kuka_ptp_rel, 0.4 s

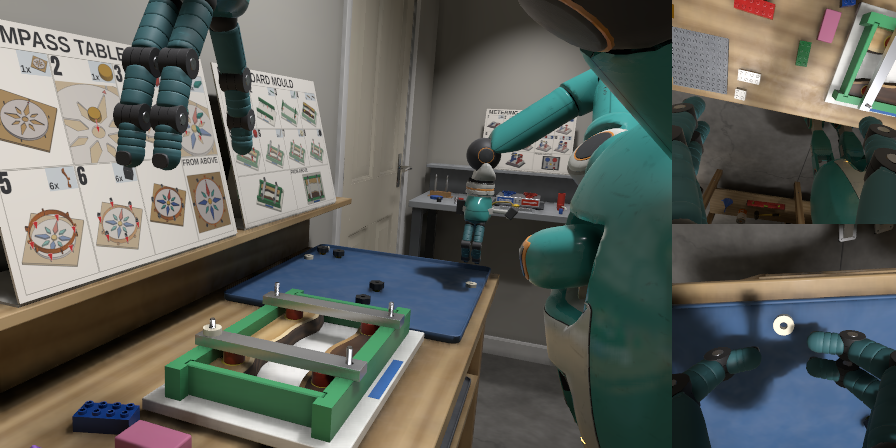R joints 62 134 -80 127 107 -53 -75, 227 -513 924, 0 0 -100, 16 99 0, 34, tips 0 -26 130, 12 25 130, -12 25 130. L joints 115 79 -66 83 -72 115 -54, 470 337 1199, 0 0 -100, 0 -100 0, 126, tips 0 75 145, 12 -74 147, -12 -74 147. Torso joints 460. Base. Camera 298 702 1218, 19 -96 -19, -98 -20 5

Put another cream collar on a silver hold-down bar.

R: PTP_REL {A1 -2.66, A2 -3.63, A3 -3.08, A4 -0.58, A5 -4.44, A6 5.38, A7 2.47}
R: GRIP(34.5)
L: PTP_REL {A1 0.00, A2 0.06, A3 0.01, A4 0.09, A5 0.04, A6 -0.01, A7 0.04}
